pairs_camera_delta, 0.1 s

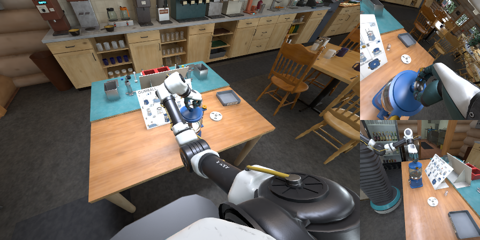R 64 -75 768, 0 67 74, 86 -37 34, 22, tips 15 29 123, 24 67 125, 5 65 124, -10 40 63, -21 40 57. Base. Head -25 48. Camera 838, 0 -67 -74

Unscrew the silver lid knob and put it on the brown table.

position x=+1 y=+0 z=+0 rotation rx=-0.1 ry=-20.4 rz=-22.7 grip=-15 thumb thumb_x=+3 thumb_y=+29 thumb_z=-11 index index_x=-2 index_y=-17 index_z=-6 middle middle_x=+0 middle_y=-13 middle_z=-5 ring ring_x=+0 ring_y=+0 ring_z=-3 little little_x=+1 little_y=+1 little_z=-2 | base forward=+0 left=+0 turn_left=+0.0 | head pan=+0.1 tilt=+0.1
